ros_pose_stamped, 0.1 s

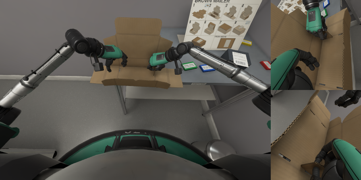R 504 -111 37, 23 -2 -97, 13 99 1, 0, tips 16 35 106, 20 49 107, 7 45 59, -10 43 56, -22 42 51. L 451 93 125, 16 3 -99, -51 86 -5, 61, tips 15 -3 125, 23 -79 126, 6 -79 125, -10 -40 66, -21 -39 60. Base. Head 0 57. Camera 85 1 515, 50 0 -86, 0 -100 0
right_pose: {position: {x: 0.5042, y: -0.1114, z: 0.0367}, orientation: {x: 0.064, y: 0.991, z: -0.004, w: 0.118}}
right_gripper: {position: 0.0000}
right_thumb: {thumb_x: 0.0158, thumb_y: 0.0353, thumb_z: 0.1062}
right_index: {index_x: 0.0195, index_y: 0.0493, index_z: 0.1069}
right_middle: {middle_x: 0.0071, middle_y: 0.0454, middle_z: 0.0590}
right_ring: {ring_x: -0.0103, ring_y: 0.0428, ring_z: 0.0563}
right_little: {little_x: -0.0220, little_y: 0.0421, little_z: 0.0512}
left_pose: {position: {x: 0.4509, y: 0.0926, z: 0.1254}, orientation: {x: -0.266, y: 0.960, z: -0.006, w: 0.081}}
left_gripper: {position: 0.0606}
left_thumb: {thumb_x: 0.0149, thumb_y: -0.0032, thumb_z: 0.1247}
left_index: {index_x: 0.0235, index_y: -0.0789, index_z: 0.1255}
left_middle: {middle_x: 0.0064, middle_y: -0.0786, middle_z: 0.1251}
left_ring: {ring_x: -0.0101, ring_y: -0.0399, ring_z: 0.0663}
left_little: {little_x: -0.0210, little_y: -0.0390, little_z: 0.0596}
base: {forward: 0.0000, left: 0.0000, turn_left: 0.000}
head: {pan: 0.001, tilt: 0.999}

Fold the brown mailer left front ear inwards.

right_pose: {position: {x: 0.5056, y: -0.1151, z: 0.0184}, orientation: {x: 0.064, y: 0.993, z: -0.003, w: 0.100}}
right_thumb: {thumb_x: 0.0205, thumb_y: 0.0553, thumb_z: 0.0936}
right_index: {index_x: 0.0237, index_y: 0.0335, index_z: 0.0937}
right_middle: {middle_x: 0.0065, middle_y: 0.0448, middle_z: 0.0624}
right_ring: {ring_x: -0.0105, ring_y: 0.0431, ring_z: 0.0561}
right_little: {little_x: -0.0216, little_y: 0.0421, little_z: 0.0513}
left_pose: {position: {x: 0.4252, y: 0.1181, z: 0.1218}, orientation: {x: -0.342, y: 0.939, z: -0.004, w: 0.049}}
left_gripper: {position: 0.0508}
left_thumb: {thumb_x: 0.0149, thumb_y: -0.0133, thumb_z: 0.1247}
left_index: {index_x: 0.0236, index_y: -0.0778, index_z: 0.1255}
left_middle: {middle_x: 0.0063, middle_y: -0.0774, middle_z: 0.1249}
left_ring: {ring_x: -0.0102, ring_y: -0.0395, ring_z: 0.0663}
left_little: {little_x: -0.0207, little_y: -0.0391, little_z: 0.0592}
base: {forward: 0.0000, left: -0.0001, turn_left: 0.000}
